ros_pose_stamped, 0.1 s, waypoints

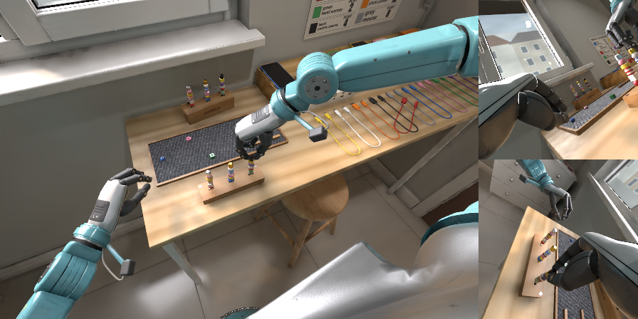R 439 -225 101, -1 -1 -100, 50 86 -1, 0, tips 15 37 124, 16 59 125, 7 43 72. L 519 21 55, 50 -64 -59, -54 30 -78, 2, tips 15 -38 124, 21 -55 125, 4 -56 125. Base. Camera 164 -36 528, 52 -29 -80, -49 -87 0
right_pose: {position: {x: 0.4393, y: -0.2246, z: 0.1005}, orientation: {x: -0.260, y: -0.966, z: 0.005, w: 0.005}}
right_gripper: {position: 0.0000}
right_thumb: {thumb_x: 0.0151, thumb_y: 0.0370, thumb_z: 0.1242}
right_index: {index_x: 0.0157, index_y: 0.0592, index_z: 0.1251}
right_middle: {middle_x: 0.0067, middle_y: 0.0434, middle_z: 0.0720}
left_pose: {position: {x: 0.5193, y: 0.0214, z: 0.0550}, orientation: {x: -0.389, y: 0.801, z: -0.445, w: 0.093}}
left_gripper: {position: 0.0024}
left_thumb: {thumb_x: 0.0148, thumb_y: -0.0381, thumb_z: 0.1242}
left_index: {index_x: 0.0210, index_y: -0.0553, index_z: 0.1253}
left_middle: {middle_x: 0.0042, middle_y: -0.0556, middle_z: 0.1254}
base: {forward: 0.0000, left: 0.0000, turn_left: 0.000}

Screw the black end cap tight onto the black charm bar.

right_pose: {position: {x: 0.4393, y: -0.2246, z: 0.0985}, orientation: {x: -0.382, y: -0.924, z: 0.004, w: 0.005}}
right_thumb: {thumb_x: 0.0162, thumb_y: 0.0463, thumb_z: 0.1217}
right_index: {index_x: 0.0168, index_y: 0.0510, index_z: 0.1224}
right_middle: {middle_x: 0.0069, middle_y: 0.0436, middle_z: 0.0675}
left_pose: {position: {x: 0.5199, y: 0.0209, z: 0.0554}, orientation: {x: -0.389, y: 0.801, z: -0.445, w: 0.093}}
left_gripper: {position: 0.0023}
left_thumb: {thumb_x: 0.0146, thumb_y: -0.0385, thumb_z: 0.1243}
left_index: {index_x: 0.0210, index_y: -0.0555, index_z: 0.1254}
left_middle: {middle_x: 0.0043, middle_y: -0.0559, middle_z: 0.1249}
base: {forward: 0.0000, left: 0.0006, turn_left: 0.000}
